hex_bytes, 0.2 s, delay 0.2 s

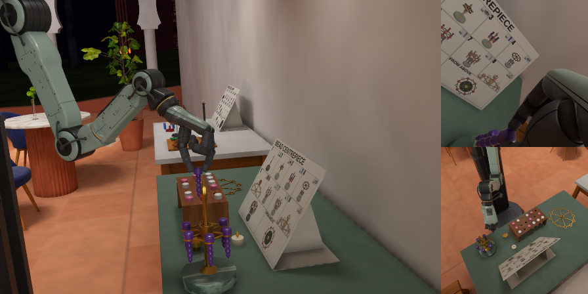R -76 313 1092, 0 95 -31, 100 -2 -7, 8, tips 20 37 149, 21 74 150, 8 53 78, -13 51 69. Camera 594, -1 23 97, 100 5 0

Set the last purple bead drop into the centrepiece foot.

80D81D94E8048027E5FFF800800800800800800800800800800800800
